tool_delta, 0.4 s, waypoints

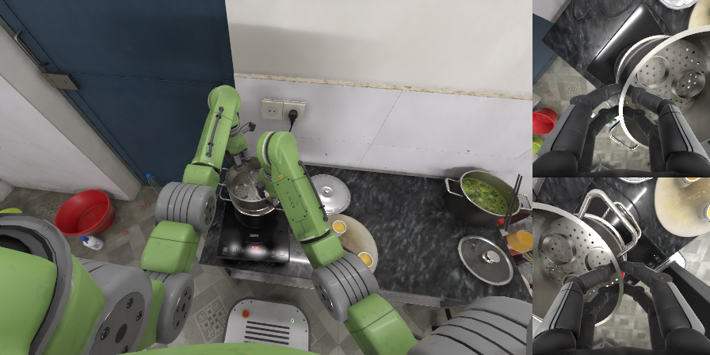R 17 627 345, -4 100 6, 63 7 -77, 0, tips 18 -9 145, 18 5 146, -18 6 145, -18 -7 146. L -97 631 485, 6 100 -8, 63 -10 -77, 0, tips 18 9 146, 18 -6 146, -18 -6 146, -18 9 145. Base. Camera 1663, 0 83 56, 100 0 0

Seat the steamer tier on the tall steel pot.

R501501499500500500501t501528482i500461469m500461471r500542468 L501501500500500500500t501470480i499539471m499537473r499459469 B500499500
